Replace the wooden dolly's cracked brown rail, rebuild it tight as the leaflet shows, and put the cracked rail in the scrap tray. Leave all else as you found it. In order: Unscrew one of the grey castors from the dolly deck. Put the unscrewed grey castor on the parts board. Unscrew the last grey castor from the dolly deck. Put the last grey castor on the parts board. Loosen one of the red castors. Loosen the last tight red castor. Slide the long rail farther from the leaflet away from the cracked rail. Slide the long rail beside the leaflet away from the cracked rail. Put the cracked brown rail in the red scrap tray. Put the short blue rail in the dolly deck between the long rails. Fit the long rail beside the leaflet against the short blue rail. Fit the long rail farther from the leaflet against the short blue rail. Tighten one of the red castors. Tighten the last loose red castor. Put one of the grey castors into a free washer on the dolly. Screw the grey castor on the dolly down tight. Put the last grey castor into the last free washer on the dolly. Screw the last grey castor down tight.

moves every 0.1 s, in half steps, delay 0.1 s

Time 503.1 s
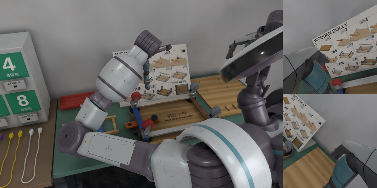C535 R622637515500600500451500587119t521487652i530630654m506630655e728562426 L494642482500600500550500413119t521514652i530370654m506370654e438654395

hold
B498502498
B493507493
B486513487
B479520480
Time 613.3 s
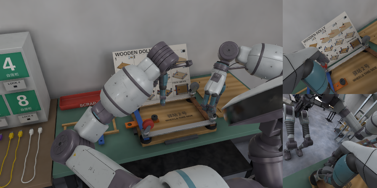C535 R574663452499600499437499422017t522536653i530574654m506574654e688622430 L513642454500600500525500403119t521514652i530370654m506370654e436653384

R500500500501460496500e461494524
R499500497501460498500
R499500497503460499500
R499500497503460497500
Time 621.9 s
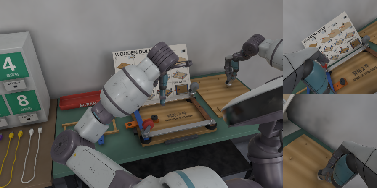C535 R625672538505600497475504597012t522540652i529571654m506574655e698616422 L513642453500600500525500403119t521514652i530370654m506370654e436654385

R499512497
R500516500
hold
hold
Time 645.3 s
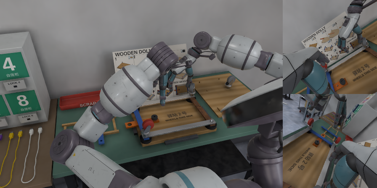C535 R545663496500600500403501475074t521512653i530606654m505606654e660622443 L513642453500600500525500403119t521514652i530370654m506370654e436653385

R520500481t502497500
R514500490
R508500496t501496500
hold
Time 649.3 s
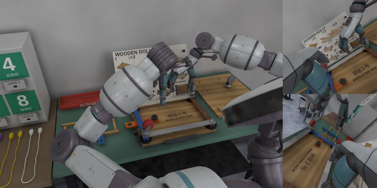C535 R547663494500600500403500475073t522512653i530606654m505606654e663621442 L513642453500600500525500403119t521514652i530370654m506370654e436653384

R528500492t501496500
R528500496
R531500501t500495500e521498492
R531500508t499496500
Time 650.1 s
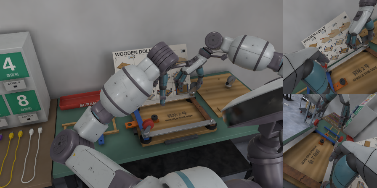C535 R558663497500600500403500475077t523509653i530606654m505606654e670622440 L513642453500600500525500403119t521514652i530370654m506370654e436653385

R509500526t498499500
R504500528t497500500e486494506
R497500529
R491500529
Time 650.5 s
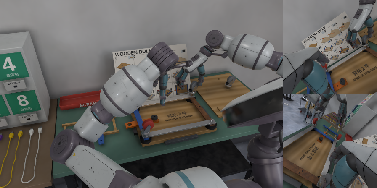C535 R559663501500600500403500475078t522508653i530606654m505606654e668622440 L513642453500600500525500403119t521514652i530370654m506370654e436653385

R485502527t498501500
R484502524
R479500521t498502500
R476500518t498502501
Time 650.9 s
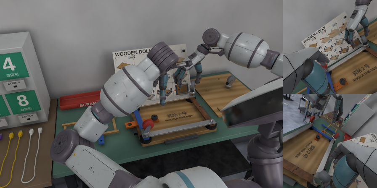C535 R557663507500600500403500475078t521508653i530606654m505606654e663622443 L513642454500600500525500403119t521514652i530370654m506370654e436653385

R473500513t499503501
R471500506e475494507
R471500499t500503500
R470498495t500503500
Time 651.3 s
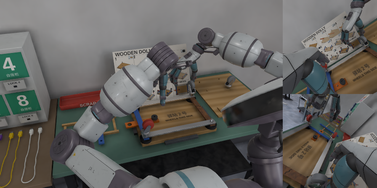C535 R550663509500600500403500475077t520509654i530606654m505606654e656621445 L513642454500600500525500403119t521514652i530370654m506370654e436653384

R474500490
R476500484
R479500479t501503500
R483500474
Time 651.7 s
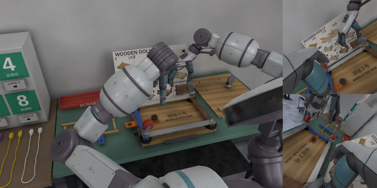C535 R546663507500600500403500475077t519509654i530606654m505606654e654622445 L513642454500600500525500403119t521514652i530370654m506370654e436653384

R488498471e511494497
R494498471t502502499
R501498471
R505498470t503500500
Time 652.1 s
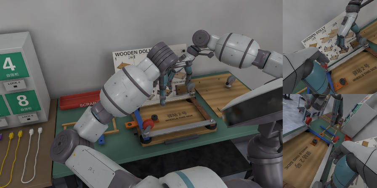C535 R544662500500600500403500475074t520512653i530606654m505606654e656621445 L513642454500600500525500403119t521514652i530370654m506370654e436653384

R511500472
R516500476t504498500
R521500479t503498500
R524500484t503497500e528496490
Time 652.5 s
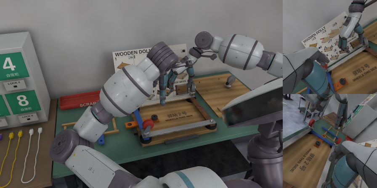C535 R546662495500600500403500475073t522513653i530606654m505606654e662622443 L513642453500600500525500403119t521514652i530370654m506370654e436653384

R526500489t502496500
R530500492
R530500499t500496500
R530500505t499496500
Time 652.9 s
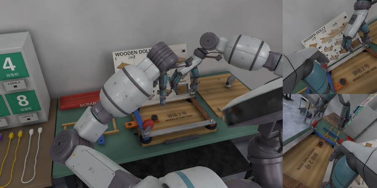C535 R552662493500600500403500475075t524511653i530606654m505606654e667621441 L513642453500600500525500403119t521514652i530370654m506370654e436653384

R525500508
Rt498496500
hold
Rt497497500
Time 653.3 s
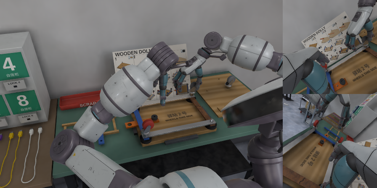C535 R555662494500600500403500475077t523509653i530606654m505606654e669622440 L513642453500600500525500403119t521514652i530370654m506370654e436653384

hold
R498490499t498504500i500496500m500497500
R495472496t499509500i500494500m500493500e495482503
R495458496500502500500t499512500m500495500
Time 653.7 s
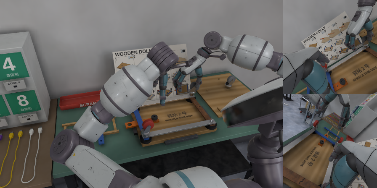C535 R555661494500600500403500475075t522509653i530605654m505605654e669622440 L513642454500600500525500403119t521514652i530370654m506370654e436653384

R496458499500506500500t500505500i500495500m500495500
R499466502500516500500t500503500i500495500m500495500
R503480503500528500500i500498500m500499500
R506488506500538500500t501510499i500494500m500497500e530480484
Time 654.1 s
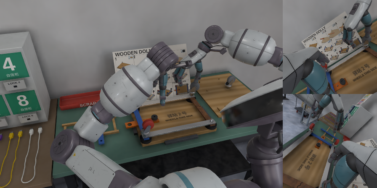C535 R554653494500600500401500486060t521518653i530598654m506598654e670617439 L513642453500600500525500403119t521514652i530370654m506370654e436654385

R508492507499540502500t500501500i500499500
R507494504499540502500t500503500i500497500
R507500504500540500500t499497500i500501500
R505496506502540501500e526478485
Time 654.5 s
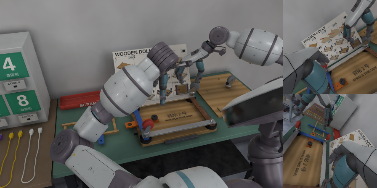C535 R556652495500600499401500511054t522521653i530595654m506596654e675614437 L513642453500600500525500403119t521514652i530370654m506370654e436653384

R505496506502540501500
R507498504500540500500
R506498506500538500500
R506498506502538501500e514476490
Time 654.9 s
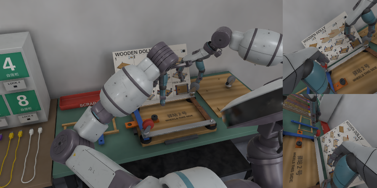C535 R557651496500600499409500542056t521520653i530596654m506596654e680609434 L513642453500600500525500403119t521514652i530370654m506370654e436654385

R506500506502540501500
R506498506502540501500
R506502506500540500500
R505500506500538500500
